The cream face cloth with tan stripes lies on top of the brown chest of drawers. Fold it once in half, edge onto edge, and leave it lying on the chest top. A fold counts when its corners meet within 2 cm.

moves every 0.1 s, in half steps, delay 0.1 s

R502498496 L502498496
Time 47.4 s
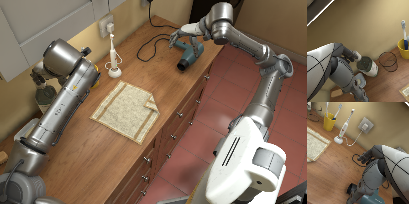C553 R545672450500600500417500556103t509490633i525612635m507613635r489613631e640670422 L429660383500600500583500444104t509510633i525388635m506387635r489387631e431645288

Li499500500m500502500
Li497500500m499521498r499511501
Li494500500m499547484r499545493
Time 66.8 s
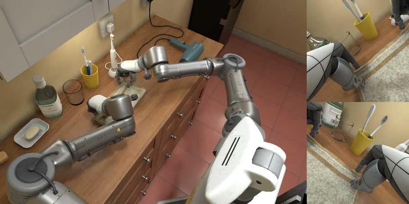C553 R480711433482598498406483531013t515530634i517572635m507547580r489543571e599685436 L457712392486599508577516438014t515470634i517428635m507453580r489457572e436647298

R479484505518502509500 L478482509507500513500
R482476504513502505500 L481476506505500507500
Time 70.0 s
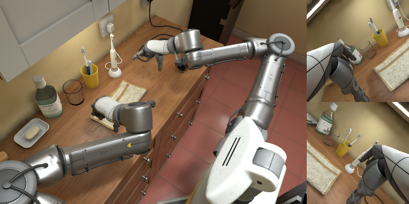C553 R506682437476596513409473530073t509490633i516612634m507547580r489543571e630648426 L469682368476596514575527439073t509510633i516389635m507453580r489457572e436625284

hold
hold
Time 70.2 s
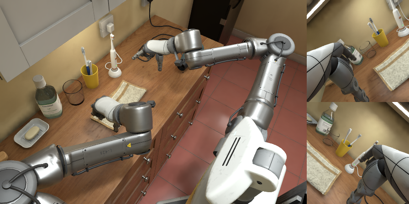C553 R506682437476596513409473530073t509490633i516612634m507547580r489543571e630648426 L469682368476596514575527439073t509510633i516389635m507453580r489457572e436625284

hold
hold
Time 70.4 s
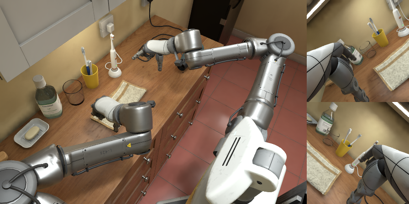C553 R506682437476596513409473530073t509490633i516612634m507547580r489543571e630648426 L469682368476596514575527439073t509510633i516389635m507453580r489457572e436625284

hold
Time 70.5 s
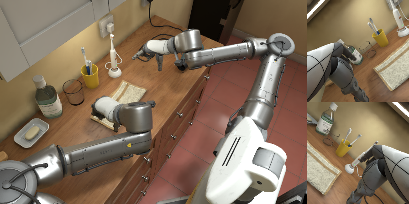C553 R506682437476596513409473530073t509490633i516612634m507547580r489543571e630648426 L469682368476596514575527439073t509510633i516389635m507453580r489457572e436625284

hold
hold
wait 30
done
